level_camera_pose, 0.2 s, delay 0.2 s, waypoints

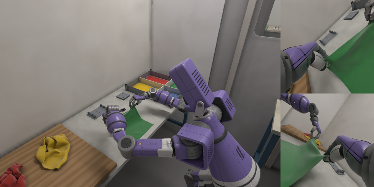R -90 853 1178, -61 73 -31, -65 -69 -33, 0, tips 15 41 125, 21 53 126, 4 51 126, -13 47 121. L -244 853 979, -2 100 2, 60 3 -80, 0, tips 14 -44 122, 21 -56 125, 4 -55 124, -13 -51 122. Base. Camera 1760, -1 52 85, 100 2 0
R477713544439573469435431467000t500500500i500500500m500500500r500500500 L439713495498600502560503420000t500500500i500500500m500500500r500500500 B500500500

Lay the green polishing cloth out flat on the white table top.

R476716546439573469435431467000t503520492i499487495m501492496r500501500 L438716496498600503560503420000t503491496i500508497m500502499r500499500
